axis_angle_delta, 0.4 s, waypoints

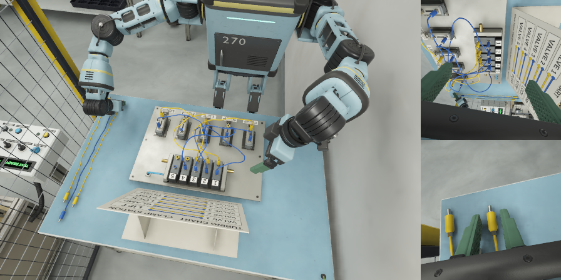R 271 -571 14, -71 0 -70, 0 100 0, 28. L 619 74 343, -9 -37 -93, 97 -25 1, 110. Base. Camera 943 -26 911, -51 -7 -86, -15 99 1

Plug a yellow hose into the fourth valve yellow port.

right position: 0.0 0.0 -0.7; rotation: -0.20 -0.97 0.15 0.2
left position: 0.0 0.0 0.0
base: 0.0 0.0 0.0
